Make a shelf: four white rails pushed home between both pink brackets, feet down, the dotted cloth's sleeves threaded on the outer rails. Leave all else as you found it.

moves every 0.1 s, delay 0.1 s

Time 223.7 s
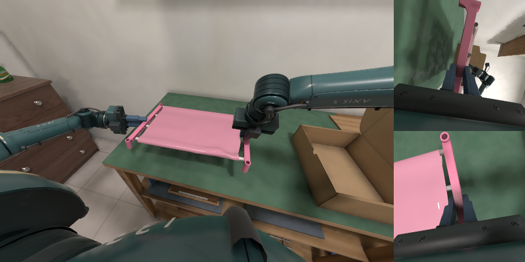C542 R541577334510591541597500475015e599508277 L445580357598516513517402496016e375551280 E515542

hold
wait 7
L500496498500499500500
L500493496501498500500
L502492496
L504493498
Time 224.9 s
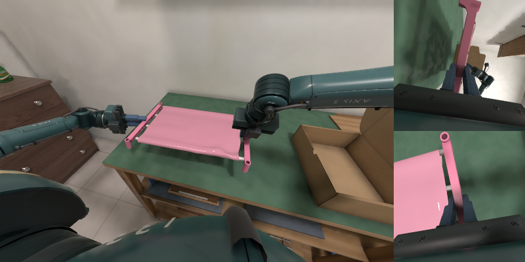C542 R541577334510591541597500475015e599508277 L446578356598516515517402495016e374549279 E515542

L505494499
L504496499
L503498499
L502499499
hold
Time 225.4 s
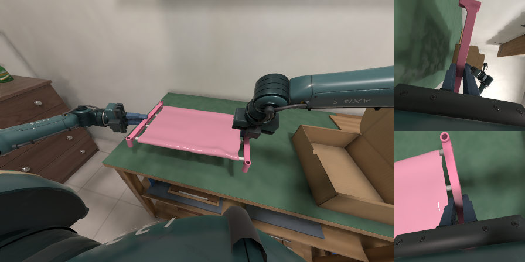C542 R541577334510591541597500475015e599508277 L448576356598516515517402495016e373548279 E515542

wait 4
L501501500
L503501500499500499500
L504501499
L503501499
L502502499
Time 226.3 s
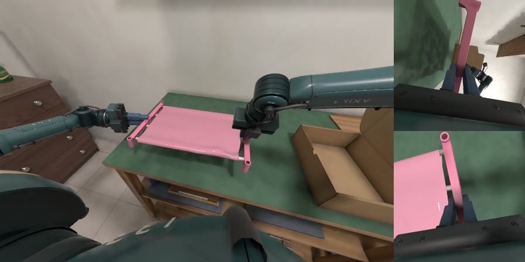C542 R541577334510591541597500475015e599508277 L449576355598515515516401496016e373548279 E515542

L501505500
L500506500
L500506500
L501504501500500499500
L502502502499500496500
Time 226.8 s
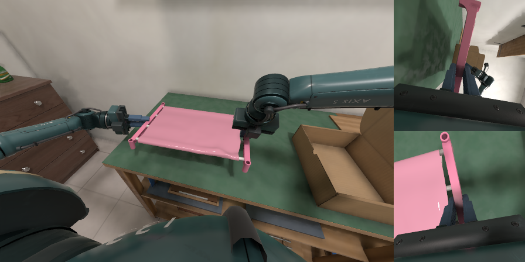C542 R541577334511591541597500475015e599508277 L449579355598515515516401496016e374549279 E515542

L501500499499500494500
L500500496499500494500
L501500497498500494500
L502500500498501494500
L502498501499501495500
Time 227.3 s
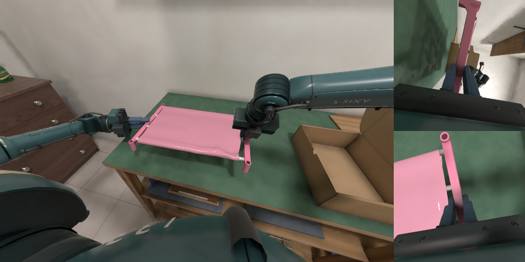C542 R541577334510591541597500475015e599508277 L449579355599506515507400498016e374552279 E515542

L502496500499500497500
L502495500499500497500
L502496500
hold
R499500500500500500500 L501498499500500499500
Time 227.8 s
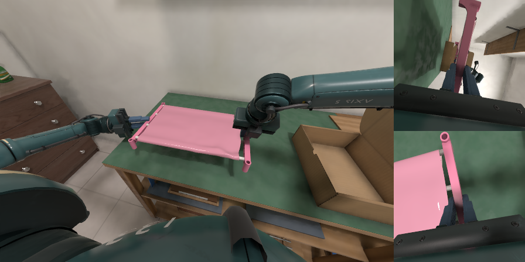C542 R541577334509591541597501475015e599508277 L450578355599500514500400500016e375554280 E515542

hold
hold
L500499500501500503500
L498499501502500506500
R500500499 L497497501503500509500
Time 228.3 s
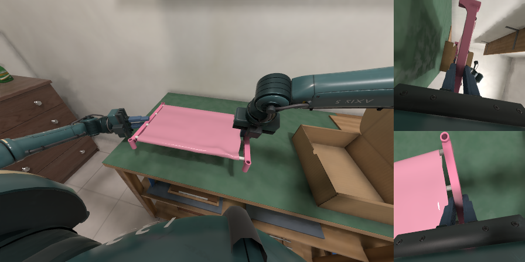C542 R541577334509591541597501475015e599508277 L450578355599501514501400500016e375553280 E515542

L497496501503500510500
L498496501502500508500
L499498500501500505500
hold
L500500500500500501500
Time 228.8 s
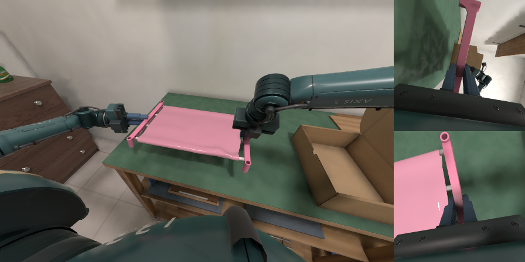C542 R541577334510591541597501475015e599508277 L448576356598515515515401496016e373548279 E515542

hold
hold
L501499499
L503498498500501501500
L503498498
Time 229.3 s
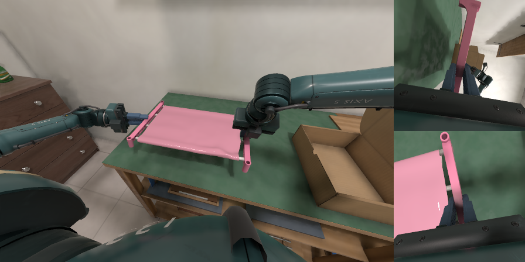C542 R541577334510591541597501475015e599508277 L449576355598515515516401496016e373548279 E515542

L503499499
L502503500
L501505500
L500507500
L500507500
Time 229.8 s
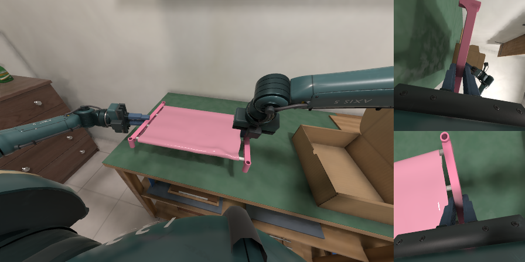C542 R541577334510591541597500475015e599508277 L450577355598516514517402496016e374549279 E515542

L501504501500500498500
L501502502499500496500
R499499500501500503500 L500501499499500495500
L500500496499500494500
L500500497498500494500
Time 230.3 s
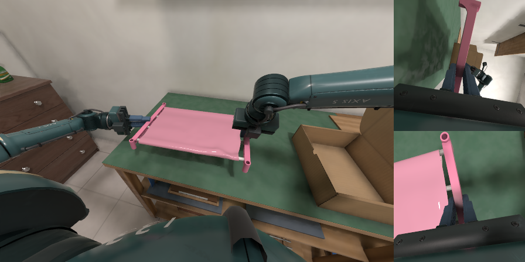C542 R541577334511591541597500475015e599508277 L450579355598511514512401497016e374551279 E515542

L501500501498500494500
L501499502499500495500
L501497501499500497500
L501496500499499498500
L501495500500499498500
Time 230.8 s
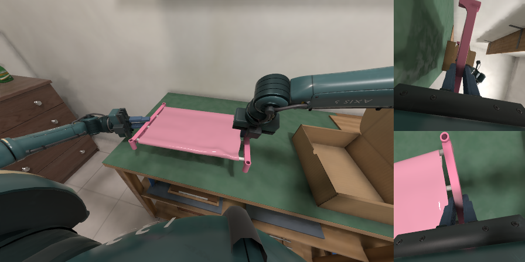C542 R541577334510591541597500475015e599508277 L450578355599502513502400499016e375554280 E515542

R499500500
L501499500500500499500
hold
hold
L501501500
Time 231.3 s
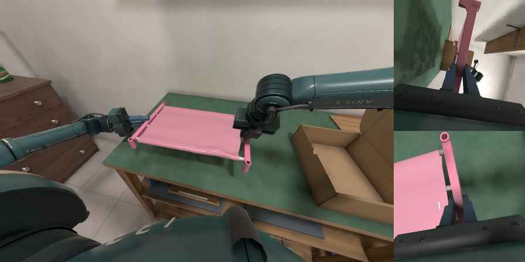C542 R541577334509591541597502475015e600508277 L450577355599500513500400499016e375554280 E515542

L501502500
L501503501
L501503502
L501503501
L500502499
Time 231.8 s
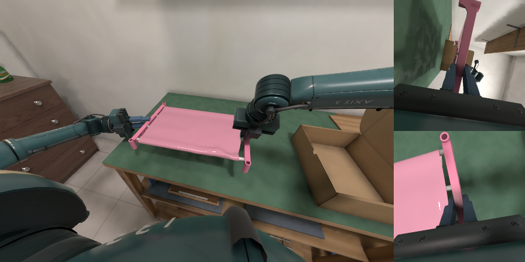C542 R541577334510591541597501475015e599508277 L451578355599500513500400499016e375555280 E515542

L499501498
L500499498
L500498499
L500498501
hold
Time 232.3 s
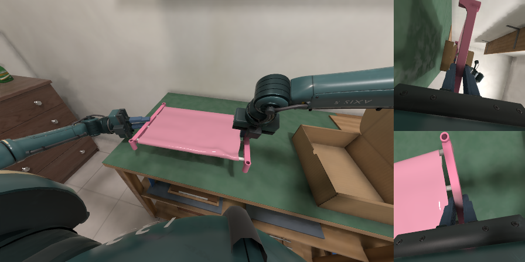C542 R541577334510591541597501475015e599508277 L451578355599500514500400499016e375554280 E515542

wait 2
R498500500500500501500 L502500499
R497500501 L503500499
R495499501 L505500498
R494499501 L506499498
L506499498
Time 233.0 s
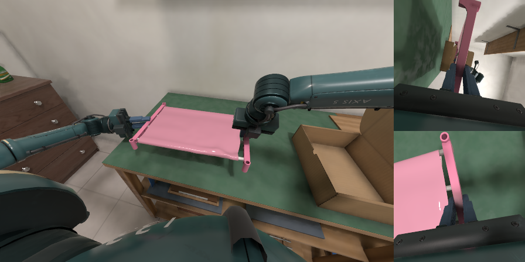C542 R541577334510591541597500475015e599508277 L451578355599500514500400499016e375554280 E515542

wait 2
R493499501 L508500497
R492499501 L509500497
R491499501 L510499497
R490499501 L511499496
R489499501
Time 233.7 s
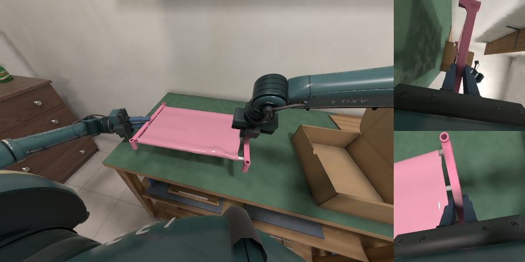C542 R541577335511591541597500474015e598508278 L451578355599500514500400499016e375554280 E515542

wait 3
L513499496
R489498501
R488498501
R487498502 L514499495
hold
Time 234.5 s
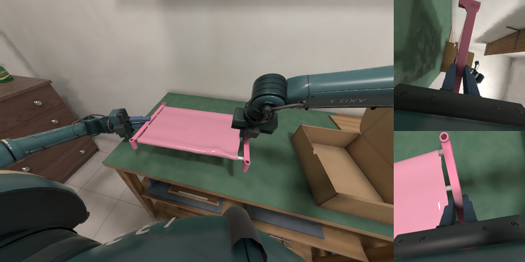C542 R540577335512591540597499474015e598508278 L451578355599501515501400499016e375554280 E515542

R487499501
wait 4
L515499494
R486498501
hold
hold
hold
L516499494
R486499501501498504500 L516499494500503499500
R485499502 L516498494500504499500
L516498493
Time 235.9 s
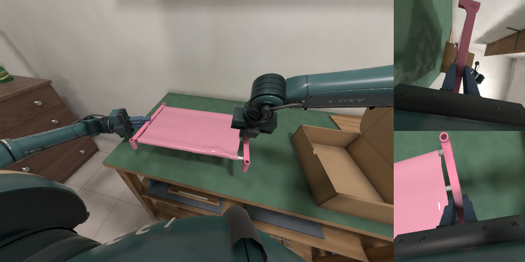C542 R540577335512591540597499474015e598508278 L451578355599501516501400499016e375553279 E515542

hold
hold
R485498501 L517499493
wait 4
R484498502 L518499492
hold
hold
